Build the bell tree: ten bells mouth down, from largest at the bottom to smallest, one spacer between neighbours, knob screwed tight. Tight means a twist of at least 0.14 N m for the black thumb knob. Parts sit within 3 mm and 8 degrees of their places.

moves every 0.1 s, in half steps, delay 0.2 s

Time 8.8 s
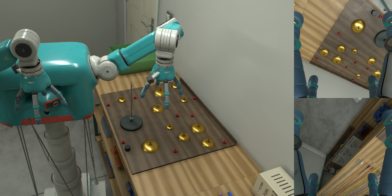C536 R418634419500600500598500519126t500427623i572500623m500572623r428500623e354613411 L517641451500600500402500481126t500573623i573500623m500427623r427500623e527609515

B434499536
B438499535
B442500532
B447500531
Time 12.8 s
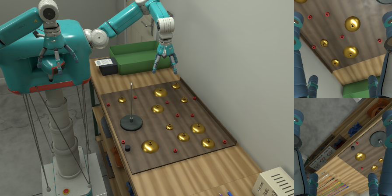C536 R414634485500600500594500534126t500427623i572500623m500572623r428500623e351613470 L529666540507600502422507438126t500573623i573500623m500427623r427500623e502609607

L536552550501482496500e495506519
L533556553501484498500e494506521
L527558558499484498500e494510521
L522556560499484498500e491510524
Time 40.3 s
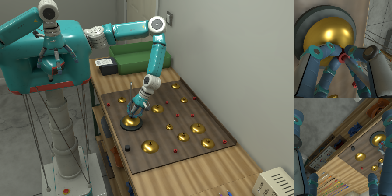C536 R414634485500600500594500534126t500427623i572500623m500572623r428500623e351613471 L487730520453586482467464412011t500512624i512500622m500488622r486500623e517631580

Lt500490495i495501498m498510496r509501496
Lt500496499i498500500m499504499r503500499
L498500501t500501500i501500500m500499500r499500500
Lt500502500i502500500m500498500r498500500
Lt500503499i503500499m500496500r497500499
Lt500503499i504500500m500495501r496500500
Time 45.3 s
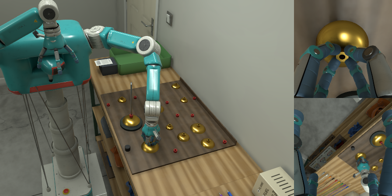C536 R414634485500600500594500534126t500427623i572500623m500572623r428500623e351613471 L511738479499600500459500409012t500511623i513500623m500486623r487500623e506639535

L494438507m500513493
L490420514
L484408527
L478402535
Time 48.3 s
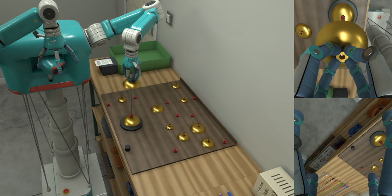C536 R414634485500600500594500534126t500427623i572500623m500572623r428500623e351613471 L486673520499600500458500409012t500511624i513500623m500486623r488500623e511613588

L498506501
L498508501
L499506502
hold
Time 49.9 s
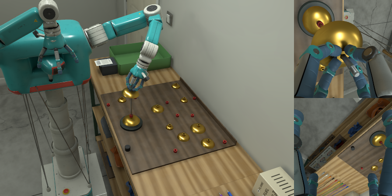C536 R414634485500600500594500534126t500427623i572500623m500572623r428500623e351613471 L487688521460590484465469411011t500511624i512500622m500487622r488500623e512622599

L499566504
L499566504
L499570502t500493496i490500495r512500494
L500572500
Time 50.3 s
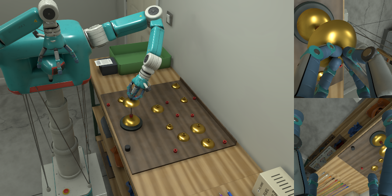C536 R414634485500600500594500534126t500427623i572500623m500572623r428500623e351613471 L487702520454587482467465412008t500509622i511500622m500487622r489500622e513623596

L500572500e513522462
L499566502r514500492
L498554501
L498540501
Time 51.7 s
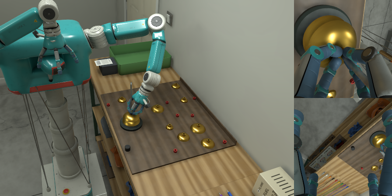C536 R414634485500600500594500534126t500427623i572500623m500572623r428500623e351613471 L487725520454587482467465412007t500508622i510500622m500487622r488500623e517629583

Lt500503500i503500500m500497500r497500500
Lt500504500i504500500m500496500r496500500
L499496502t500513500i512500500m500489500r490500500
L507490504i510500501m500491500
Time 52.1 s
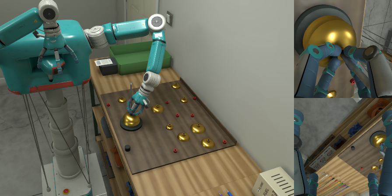C536 R414634485500600500594500534126t500427623i572500623m500572623r428500623e351613471 L487725520454587483467466412013t500511622i513500622m500485623r486500623e517629582

L520482510m500494500
L541474516501500496500i504500501
L559470521502500494500
L576476524503500488500
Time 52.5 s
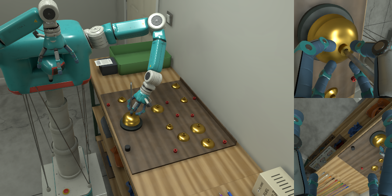C536 R414634485500600500594500534126t500427623i572500623m500572623r428500623e351613471 L490723522455587483467466412034t500523623i523500623m500476623r477500623e517628584

L588484527505500483500r499500500
L592496526508502477500
L595506525509500476500
L594510527510500474500
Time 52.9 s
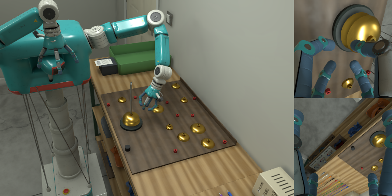C536 R414634485500600500594500534126t500427623i572500623m500572623r428500623e351613471 L508720527464592486464472411035t500524623i524500623m500476623r476500623e515627591

L592510526510500472500
L591512524510500474500
L590516521509500476500e505502476
L585522522508500477500e507506469
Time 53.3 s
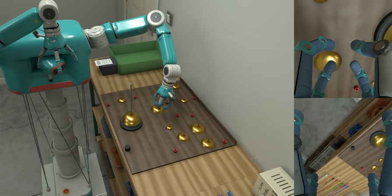C536 R414634485500600500594500534126t500427623i572500623m500572623r428500623e351613471 L528723532482598493460486410035t500524623i524500623m500476623r475500623e515627591

L576526519507500481500
L559534519506500487500
L544536513503500490500
L525532507
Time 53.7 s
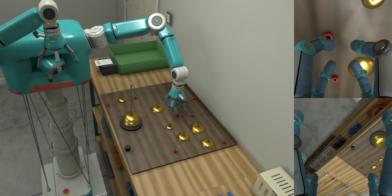C536 R414634485500600500594500534126t500427623i572500623m500572623r428500623e351613470 L546729537497600499459498409035t500524623i524500623m500476623r475500623e517629586

L510524503
hold
L499500502
hold
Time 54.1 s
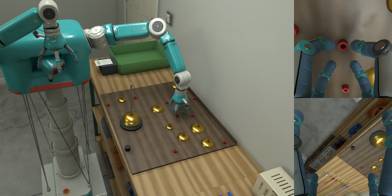C536 R414634485500600500594500534126t500427623i572500623m500572623r428500623e351613470 L551735538500600500459500409035t500524623i524500623m500476623r475500623e518633581

hold
L499514502
L498532501
L498530501
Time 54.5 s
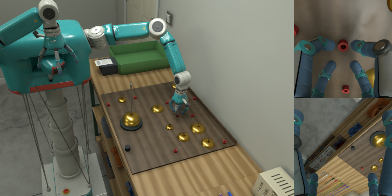C536 R414634485500600500594500534126t500427623i572500623m500572623r428500623e351613471 L551736538500600500459500409035t500524623i524500623m500476623r475500623e518633581

L498518501
hold
L500498500
L500496500
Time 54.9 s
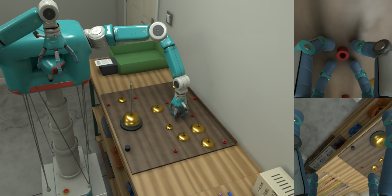C536 R414634485500600500594500534126t500427623i572500623m500572623r428500623e351613470 L551742538500600500459500409035t500524623i524500623m500476623r475500623e518636578

hold
Lt500497500i496500500m500503500r503500500
Lm500504500r504500500
L499498502t500497500i495500500r504500500
Lt500496500i495500500m500504500r504500500
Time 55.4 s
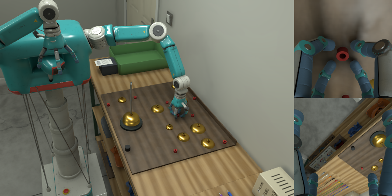C536 R414634485500600500594500534126t500427623i572500623m500572623r428500623e351613470 L551742538500600500459500409034t500523623i524500623m500476623r476500623e518637578

Li495500500m500504500r504500500
Lt500496500i495500500m500504500r504500500
L499498502t500496500i495500500m500504500r504500500
Li495500500m500504500r504500500
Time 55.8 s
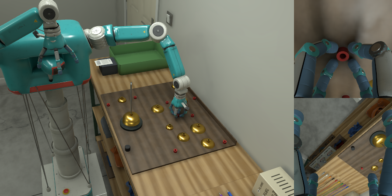C536 R414634485500600500594500534126t500427623i572500623m500572623r428500623e351613470 L551742538500600500459500409024t500518623i518500623m500481623r481500623e518637578

Lt500496501i495500500m500504500r505500500
Lt500496501i495500500m500504500r505500500
Lt500498500i499500500m500505500r500500499
L499496502t500498499i495500498m500503499r504500498
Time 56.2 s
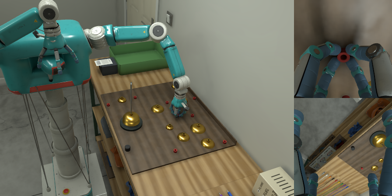C536 R414634485500600500594500534126t500427623i572500623m500572623r428500623e351613470 L551743539500600500459500409016t500514623i513500624m500485623r485500623e518637578

L499492502t500495496i490500494m500508495r509500495
L498480501t500491495i486500492m500512493r514500493
L495466503t500491495i486500492m500512493r514500493
L489446501
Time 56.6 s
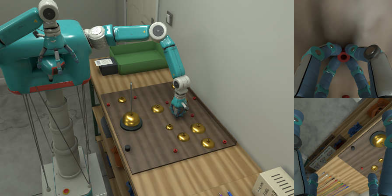C536 R414634485500600500594500534126t500427623i572500623m500572623r428500623e351613470 L551742539500600500459500409013t500513623i512500624m500487623r485500623e518637578

L480428498
L462418493
L447416489
L440416483
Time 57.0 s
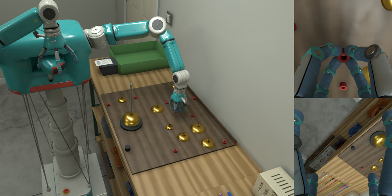C536 R414634485500600500594500534126t500427623i572500623m500572623r428500623e351613471 L549732538500600500459500409012t500513623i511500623m500487622r486500623e517631584

L441416481
L440416483
L440416485
L440414485
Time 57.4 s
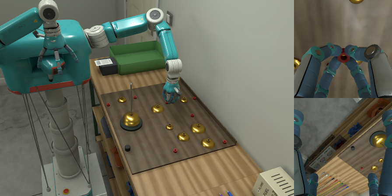C536 R414634485500600500594500534126t500427623i572500623m500572623r428500623e351613471 L537714535500600499459500409012t500513623i511500623m500487622r486500623e514625595

L439414487
L439414487
L440414485
L438416483
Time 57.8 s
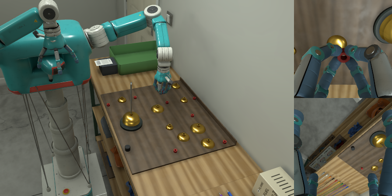C536 R414634485500600500594500534126t500427623i572500623m500572623r428500623e351613471 L524696531500600499459500409012t500513623i511500623m500487622r486500623e512623601

L435420481
L430424482
L426432481
L420454481
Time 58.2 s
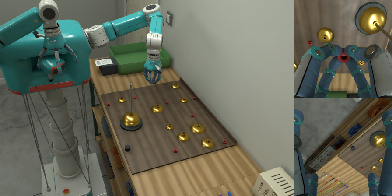C536 R414634485500600500594500534126t500427623i572500623m500572623r428500623e351613471 L510678528500600499459500409012t500513623i511500623m500487622r486500623e511622600

L418478481
L430498482
L448512487
L469520493
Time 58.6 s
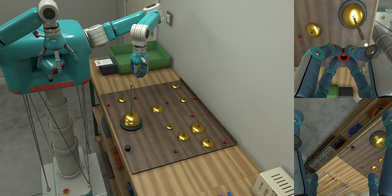C536 R414634485500600500594500534126t500427623i572500623m500572623r428500623e351613471 L493669523500600500459500409012t500513623i511500623m500487622r486500623e512618594

L484518498
L493510502
hold
hold
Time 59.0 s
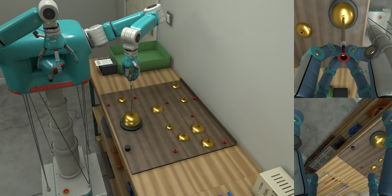C536 R414634485500600500594500534126t500427623i572500623m500572623r428500623e351613471 L486673521500600500459500409012t500513623i511500623m500487622r486500623e513617588

hold
L501498498e498492499
L503502497
L504502495
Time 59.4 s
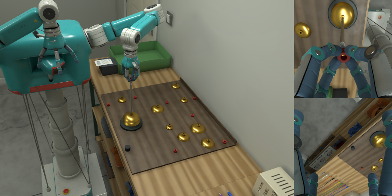C536 R414634485500600500594500534126t500427623i572500623m500572623r428500623e351613471 L485673521500600500459500409012t500513623i511500623m500487622r486500623e513618589

L503506497
L502506499i487501493m499511495r513501494
L502506501i487501493m499511495r513501494
L499506502i487501493m499511495r513501494
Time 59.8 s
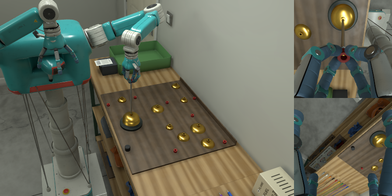C536 R414634485500600500594500534126t500427623i572500623m500572623r428500623e351613470 L486675520500600500459500409012t500513623i511500623m500487622r486500623e513617588

Li487501493m499511494r513501494
Li487501493m499511494r513501494
Li487501493m499511494r513501494
Li487501492m499511494r513501493
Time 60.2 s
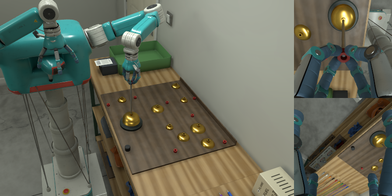C536 R414634485500600500594500534126t500427623i572500623m500572623r428500623e351613470 L486676520500600500459500409012t500513623i511500623m500487622r486500623e513617588

L499498502499500504500i487501492m499511494r513502493
L501508502495500517500i487502493m499511494r513502493
L505518504490500528500i487502493m499511494r513502493
L505524504487500532500i487502493m499511494r513502493
L504526501487500532500i487502493m499511494r513502493
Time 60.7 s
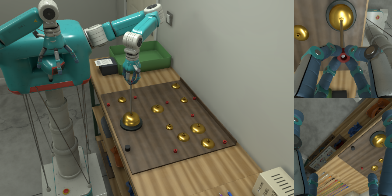C536 R414634485500600500594500534126t500427623i572500623m500572623r428500623e351613470 L486677520494600498459496409012t500513623i511500623m500487622r486500623e513618589

L504532501487500532500i487502493m499511494r513502493
L504538501489500532500i487502494m499511495r513502494
L502546501488500534500i488502494m499510495r513502493
L502558501489500530500t500491495i488502494m499510496r514502493
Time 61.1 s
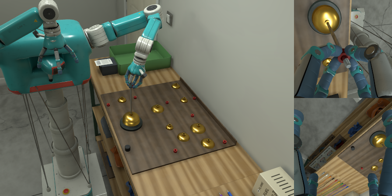C536 R414634485500600500594500534126t500427623i572500623m500572623r428500623e351613470 L487684520471595489462478410012t500513623i511500622m500488622r486500623e512621597

L500572500i489502494m499510495r515502492
L498584499497500503500t500490495i489502495m499509496r515502493
L498588499i490502495m498509496r515502492
L498588501i490502496m498509496r515502492
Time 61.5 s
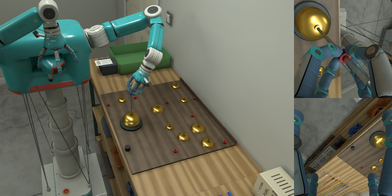C536 R414634486500600500594500534126t500427623i572500623m500572623r428500623e351613470 L487695520453587483467465412012t500513623i510500622m500488621r485500623e513624597

L499588502i490502496m498509497r515502492
L500580500i490502496m498509497r516502492e512516451
L501562498i490502496m498508497r515502492
L501540498i490502495m498508496r516502491
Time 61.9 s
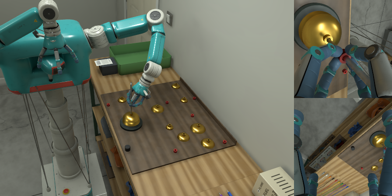C536 R414634485500600500594500534126t500427623i572500623m500572623r428500623e351613470 L487714520453587482467464413012t500513623i510500622m500488621r485500624e516627590

L500526500i491502496m498509496r516502491
L500516500t499489494i491503496m498508496r516502491
Li491503496m498508497r516503491
L500504500i491503496m498508497r516503491
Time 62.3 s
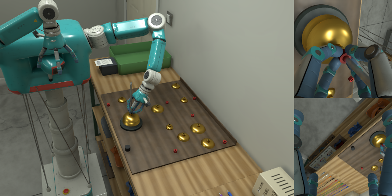C536 R414634485500600500594500534126t500427623i572500623m500572623r428500623e351613470 L487723520453587482467464413012t500513623i510500622m500488621r485500624e517629585

Li492503496m497508497r516503491
Li492503496m497508497r516503491
Lt499489494i492503496m497508497r516503491
L500500500t500493496i494502498m498505498r511502495
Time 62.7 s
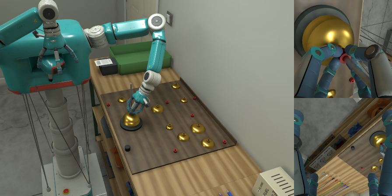C536 R414634485500600500594500534126t500427623i572500623m500572623r428500623e351613470 L487724520454587482467464413012t500513623i510500622m500487622r485500623e517629584

L500498500t500498499i499500499m500501499r503500499
Lt500501500i501500500m500499500r499500500
Lt500502500i502500500m500498500r498500500
Lt500503500i504500500m500497500r497500499
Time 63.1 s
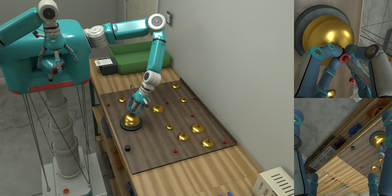C536 R414634485500600500594500534126t500427623i572500623m500572623r428500623e351613470 L487724520453587482467464412014t500514623i511500622m500487622r484500624e517629584

Lt500505500i507500500m500495500r495500499
L501492502t500509500i511500501m500490501r492500500
L510486507t500507500i510500501m500492501r494500500
L526480511r497500500
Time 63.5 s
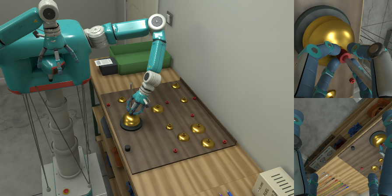C536 R414634485500600500594500534126t500427623i572500623m500572623r428500623e351613470 L487724520453587482467464412023t500519623i516500622m500483622r480500623e517629584

L549474518502500499500
L570470524504500495500
L587474525503500488500
L593482524505500483500
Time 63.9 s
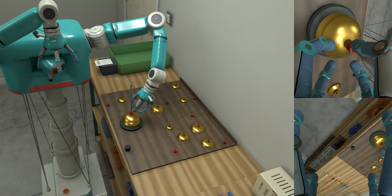C536 R414634485500600500594500534126t500427623i572500623m500572623r428500623e351613470 L495720523454587483467466412035t500524623i524500623m500476623r475500623e516628588

L596492521507500481500
L597500517508500479500
L599506518508500477500
L598506520508500477500
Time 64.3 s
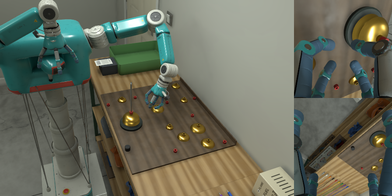C536 R414634485500600500594500534126t500427623i572500623m500572623r428500623e351613470 L516718528465593487463473411035t500524623i524500623m500476623r475500623e515627592

L598502520508500477500
L599502518509500476500e503502474
L599504518508500477500
L598506515508500479500
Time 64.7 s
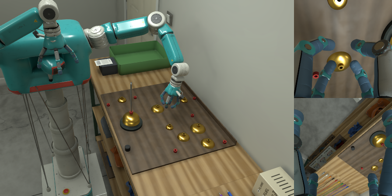C536 R414634485500600500594500534126t500427623i572500623m500572623r428500623e351613470 L538720532481598493460486409035t500524623i524500623m500476623r475500623e516629589

L595516519507500481500
L587522514505500483500
L570528511503500488500
L548532507502500492500
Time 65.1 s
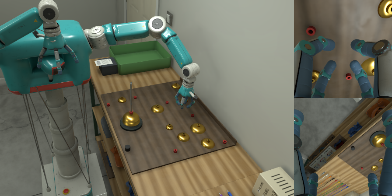C536 R414634485500600500594500534126t500427623i572500623m500572623r428500623e351613471 L560723536495600499459497409035t500524623i524500623m500476623r475500623e517631582

L526530505
L510522503
hold
hold
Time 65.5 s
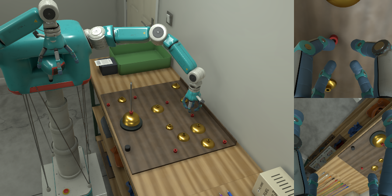C536 R414634485500600500594500534126t500427623i572500623m500572623r428500623e351613471 L569730537500600500459500409035t500524623i524500623m500476623r475500623e519638575

hold
B502500500
L499498502 B512500500
B527500500
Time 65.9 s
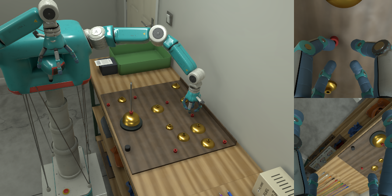C536 R414634485500600500594500534126t500427623i572500623m500572623r428500623e351613471 L569731537500600500459500409035t500524623i524500623m500476623r475500623e519639574

L502500494 B540500501
B545500501
B543500501
B534500501
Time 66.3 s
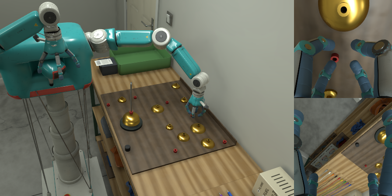C536 R418634473500600500594500534126t500427623i572500623m500572623r428500623e354613460 L573731524500600500459500409035t500524623i524500623m500476623r475500623e522639564

B520500501
hold
hold
hold
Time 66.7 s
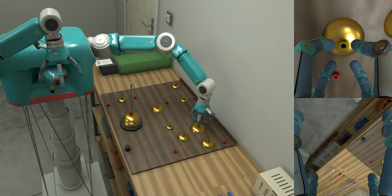C536 R423634461500600501594500534126t500427623i572500623m500572623r428500623e359613447 L577731514500600500459500409035t500524623i524500623m500476623r475500623e527639552

hold
hold
hold
hold
